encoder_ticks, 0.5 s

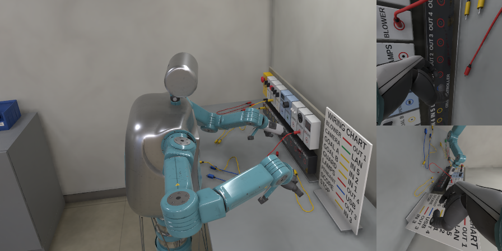R joints 84 98 -70 125 120 -45 -87, 442 -335 228, 67 1 -75, -1 100 0, 12, tips 18 28 106, 17 66 107, 7 43 74. L joints 45 32 -42 115 1 -94 6, 557 258 96, 23 62 -75, -94 35 0, 12, tips 18 -28 106, 18 -66 107, 6 -44 74. Torso joints 273. Base. Camera 79 -1206 921, 3 90 -44, 99 -8 -9
3003,3158,1256,3465,3409,1538,1053,12,18,28,106,17,66,107,7,43,74,2559,2413,1570,3358,2059,978,2113,12,18,-28,106,18,-66,107,6,-44,74,273,0,0,2048

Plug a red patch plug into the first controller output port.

3003,3159,1255,3465,3412,1539,1050,12,17,28,106,17,66,107,6,44,74,2542,2351,1526,3274,1973,995,2170,12,18,-28,107,18,-66,107,6,-44,73,273,0,0,2048
